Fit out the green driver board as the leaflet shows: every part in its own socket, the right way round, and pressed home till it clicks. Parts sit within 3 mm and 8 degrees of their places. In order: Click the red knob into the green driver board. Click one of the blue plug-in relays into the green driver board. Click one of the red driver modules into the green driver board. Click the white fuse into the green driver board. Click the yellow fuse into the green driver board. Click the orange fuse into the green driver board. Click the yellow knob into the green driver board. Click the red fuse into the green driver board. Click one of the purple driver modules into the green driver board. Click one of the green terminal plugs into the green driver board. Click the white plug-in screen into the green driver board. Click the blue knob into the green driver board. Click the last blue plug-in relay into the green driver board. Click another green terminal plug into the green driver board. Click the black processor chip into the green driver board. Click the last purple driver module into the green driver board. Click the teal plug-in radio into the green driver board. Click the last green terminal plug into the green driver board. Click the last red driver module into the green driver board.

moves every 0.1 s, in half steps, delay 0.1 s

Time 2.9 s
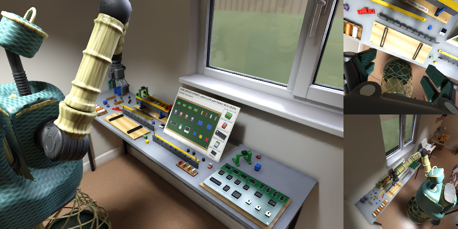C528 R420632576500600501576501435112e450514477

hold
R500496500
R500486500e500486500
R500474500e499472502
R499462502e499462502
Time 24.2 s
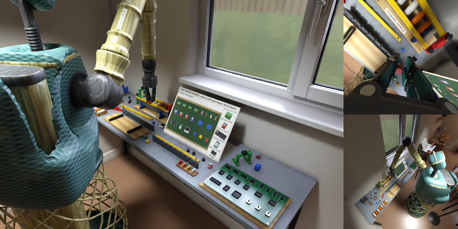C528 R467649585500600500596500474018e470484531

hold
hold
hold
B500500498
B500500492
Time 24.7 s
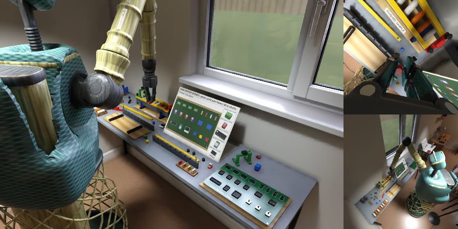C528 R467649585500600500596500474018e470484531

B500500483
B500500473
R501498498 B500500463
B500500454
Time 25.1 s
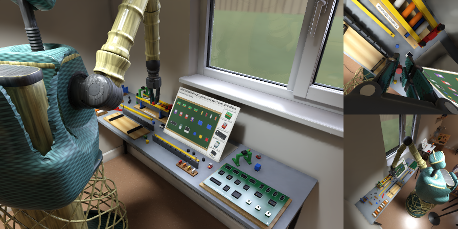C528 R475649579500600500595500468018e474484527

R501500498 B500500447
R501500498500502500500 B500500440
B500500434
B500500429
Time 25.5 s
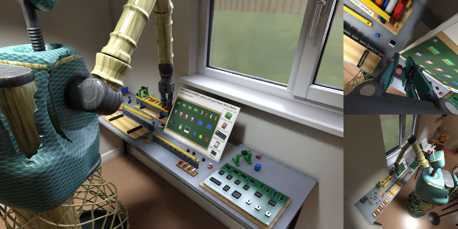C528 R495649560500600500587500452018e485484510

B500500424
R500498497 B500500421
B500500419
B500500420
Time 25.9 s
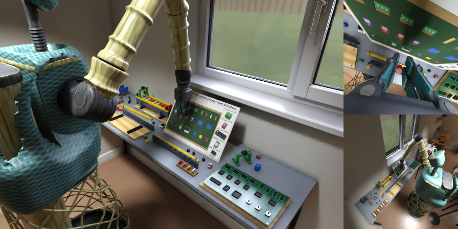C528 R517649529500600500574500433018e495484483

B500500419
B500500421
B500500423
B500500427
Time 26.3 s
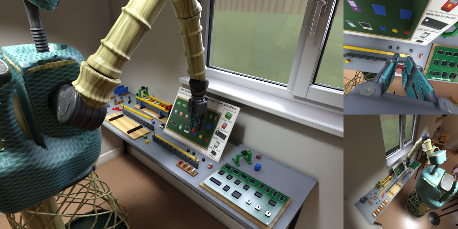C528 R532649492500600500555500417018e500484453

R499500502 B500500434
B500500439
B500500445
B500500454
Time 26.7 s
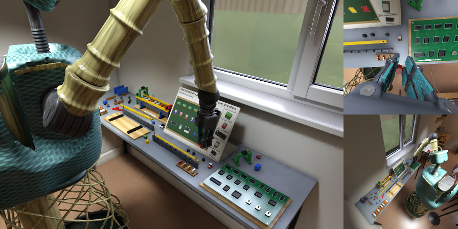C528 R537649461500600500538500407018e497484428

R500500503 B500500461
B500500470
B500500480
B500500489
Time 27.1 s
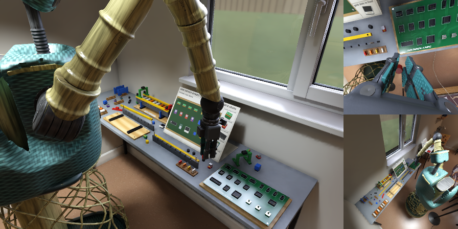C528 R537649443500600500528500404018e494484413

R499498504
hold
hold
hold
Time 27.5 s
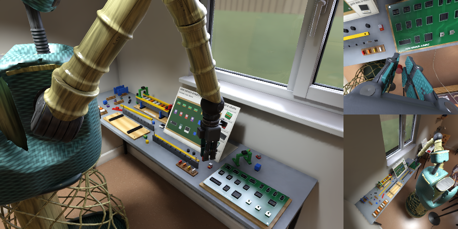C528 R537649442500600500526500404018e493484411

hold
R518504486
R540508472
R565512455
R580516442500502500500
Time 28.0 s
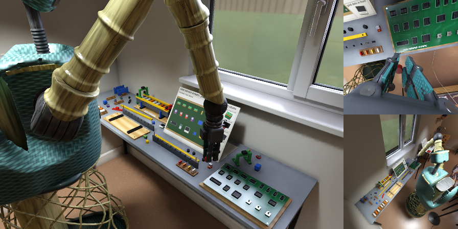C528 R541650439500600500527500404018e495485408

R585518438
R586516436
R587516438500502497500
R587516438e534544446
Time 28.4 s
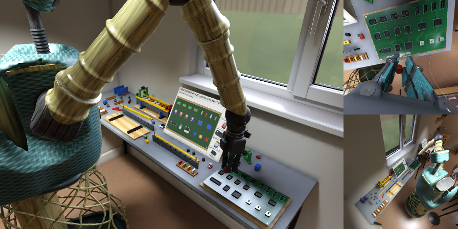C528 R559653426499600500526501403018e504494396

R586518436
R584518435500502500500
R583518437
R581524443
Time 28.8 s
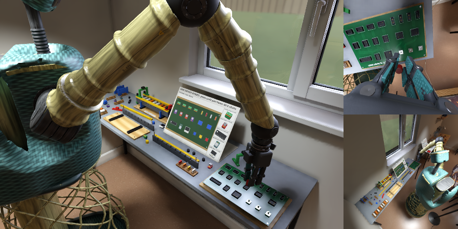C528 R581658410499600501524501403018e513507381

R566540454500502497500
R546552467
R526554482
R512546494
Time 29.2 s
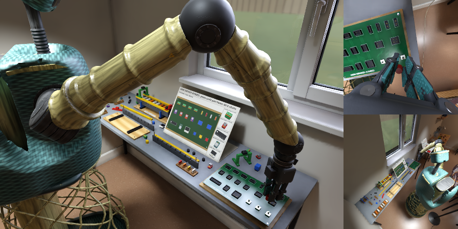C528 R593666401499600501523501403018e519516378

R503534500
R500524503
R499514502
R500506503
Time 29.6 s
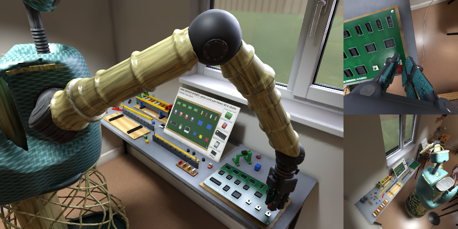C528 R595674400500600500523501403018e523522379

hold
hold
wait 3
R498498499
hold
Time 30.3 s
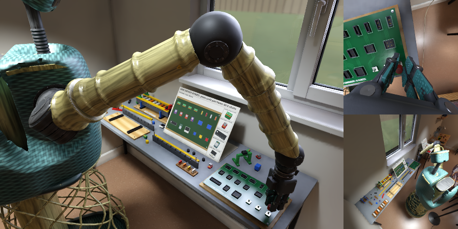C528 R595675400500600501523501403018e523523379

R497500498
R498500499
hold
hold
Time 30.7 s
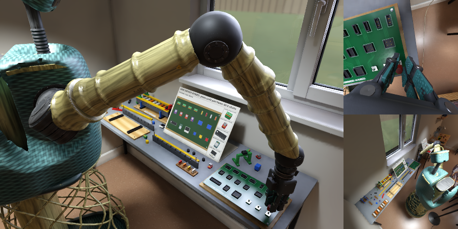C528 R595675399500600501523501403018e523523379

R497506500
R497514500499500502500
R498516499
R500512500e504510495
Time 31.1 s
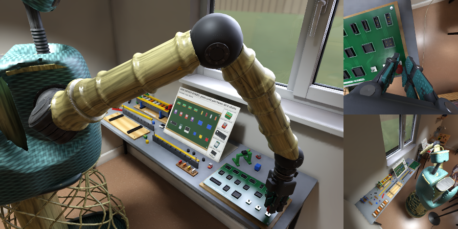C528 R594677399499600500523500403018e524524379

R500506500
R502502501
R500502503
R498502503
